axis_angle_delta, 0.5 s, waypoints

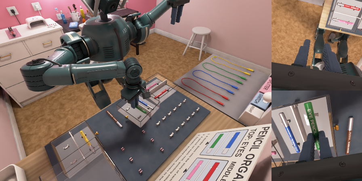R 429 -135 94, 0 0 -100, 15 -99 0, 11. L 323 235 355, 0 0 -100, 0 -100 0, 28. Base. Camera 761 -393 599, -56 45 -70, 65 76 -3

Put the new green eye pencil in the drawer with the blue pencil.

right position: -1.1 -0.2 -5.4; rotation: 0.36 0.92 0.15 0.1; gripper: 0.0
left position: 0.0 0.0 0.0
base: 0.0 0.0 0.0
